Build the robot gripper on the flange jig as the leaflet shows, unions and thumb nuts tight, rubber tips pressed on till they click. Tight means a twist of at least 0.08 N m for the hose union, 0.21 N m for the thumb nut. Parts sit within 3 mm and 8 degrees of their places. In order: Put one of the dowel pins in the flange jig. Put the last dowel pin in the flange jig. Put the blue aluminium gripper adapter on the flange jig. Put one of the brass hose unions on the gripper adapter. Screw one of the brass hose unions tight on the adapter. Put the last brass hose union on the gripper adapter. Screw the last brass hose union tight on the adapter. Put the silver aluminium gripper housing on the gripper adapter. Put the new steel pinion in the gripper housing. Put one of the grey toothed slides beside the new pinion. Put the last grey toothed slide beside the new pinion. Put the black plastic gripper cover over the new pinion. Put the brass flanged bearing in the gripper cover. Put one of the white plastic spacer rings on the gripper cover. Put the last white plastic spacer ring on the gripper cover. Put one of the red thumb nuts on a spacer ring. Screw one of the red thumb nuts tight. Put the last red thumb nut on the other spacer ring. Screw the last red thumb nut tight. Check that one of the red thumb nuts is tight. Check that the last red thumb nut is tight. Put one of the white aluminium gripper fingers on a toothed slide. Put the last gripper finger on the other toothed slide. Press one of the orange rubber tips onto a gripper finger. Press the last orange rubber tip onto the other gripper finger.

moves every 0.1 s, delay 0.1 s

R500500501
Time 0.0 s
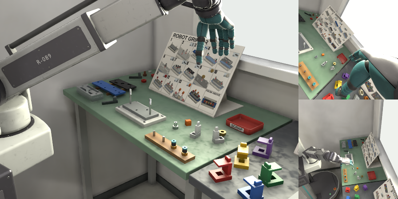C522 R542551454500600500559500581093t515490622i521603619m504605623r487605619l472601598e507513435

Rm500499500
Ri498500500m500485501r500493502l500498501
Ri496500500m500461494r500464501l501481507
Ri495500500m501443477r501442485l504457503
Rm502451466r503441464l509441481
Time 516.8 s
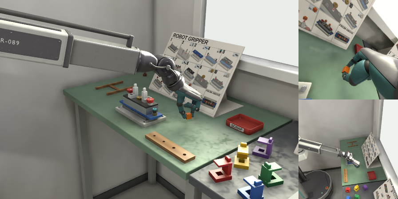C522 R539621509500600499597500525000t515532622i516561622m507532572r492528565l483531557e490565491

hold
hold
Rm500501498r499501498
R500501500
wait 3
R496490503500499500500
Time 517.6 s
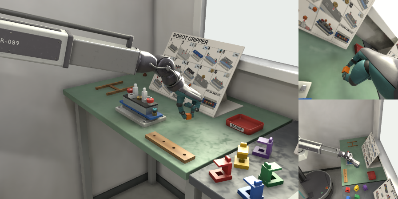C522 R539622509500600499597500525000t515532622i516561622m507533570r492529564l483531557e490565491

R491479506500498500500
R481473512500496501500
R471472517501495501500
R462471521501493501500
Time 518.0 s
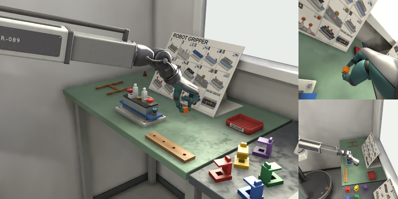C522 R533613513500600500596500529000t515532622i516561622m507533570r492529564l483531557e483556493

R457471523500491501500
R456472525500490501500
R457474527501490501500
R456476528501490502500t504521492i502486496r500500498l501500500
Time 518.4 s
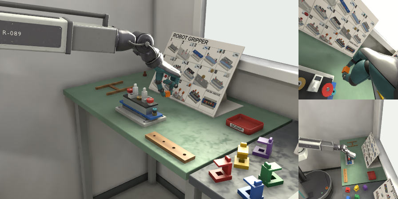C522 R515600523499600500591501541000t515532622i516561622m507533570r492529564l483531557e467545498

R458479526501491502500
R461482523501493502500
R464486521501494501500t503519492i503483495
R471495517500495501500
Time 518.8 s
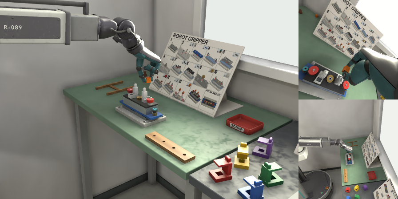C522 R497591533498600501586501551000t516534622i516564622m507533570r492528564l483531556e453538503

R479504513500497501500
R489511507t502517493i503482495
R496514503500499501500
R500509500
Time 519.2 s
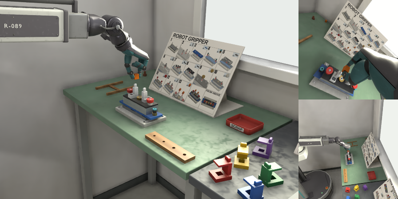C522 R489594538497600501584502554000t516534622i517564623m507533570r492528564l483531556e449541505

R501503500
hold
hold
R500503500500501496500
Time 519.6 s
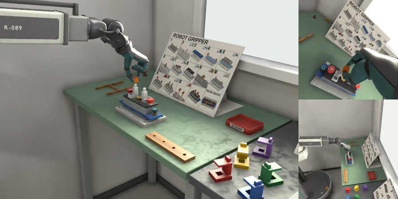C522 R489595538497600501584502555000t516534622i517564623m507533570r492528564l483531556e449541505

R499505499499501493500
R499505499499501494500
R500503500
R500503501
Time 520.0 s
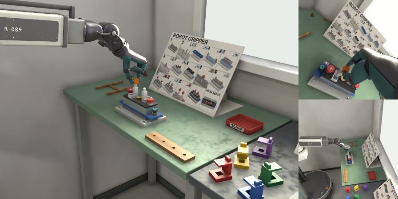C522 R489597537504600500584496554000t516534622i517564623m507533570r492528564l483531556e445544505

R500503500
hold
R500502500
hold
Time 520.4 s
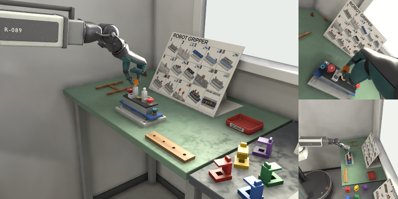C522 R489598537504600500584496554000t516535622i517564623m507533570r492528564l483531556e445545505

hold
hold
R501502500499500500500t503522490i502475492
R501503500t504523489i503474491
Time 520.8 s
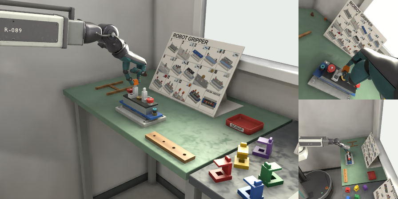C522 R489598537504600499584497554000t516535622i515564622m507533570r492528564l483531556e445545505

R501505501t504524489
R501506501
R501507501
R501506500
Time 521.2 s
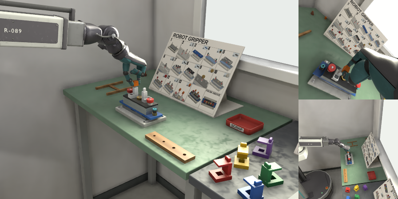C522 R489600537505600499584497554000t517535622i516563622m507533570r492528564l483531556e445546505

R501506500
R501507501t502524489
R501508501
R501508501
